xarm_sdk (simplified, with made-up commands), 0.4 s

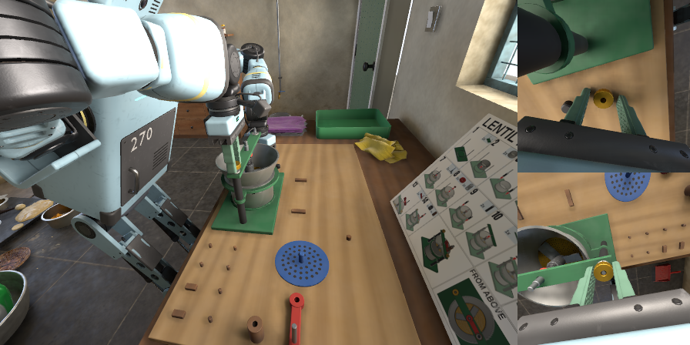R 385 -113 1008, 0 0 -100, 1 -100 0, 29. L 379 197 829, 1 0 -100, -87 49 -1, 44. Base. Camera 555 -554 1265, -21 83 -52, 98 20 -9
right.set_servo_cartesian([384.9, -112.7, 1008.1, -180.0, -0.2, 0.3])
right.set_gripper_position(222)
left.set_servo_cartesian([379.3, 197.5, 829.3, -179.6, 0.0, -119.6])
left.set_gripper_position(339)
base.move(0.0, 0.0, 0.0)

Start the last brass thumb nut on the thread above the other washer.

right.set_servo_cartesian([384.1, -113.1, 1007.4, -180.1, -0.1, 0.3])
right.set_gripper_position(10)
left.set_servo_cartesian([378.6, 197.2, 829.0, -179.6, 0.0, -119.6])
left.set_gripper_position(30)
base.move(-0.2, -0.1, 0.0)
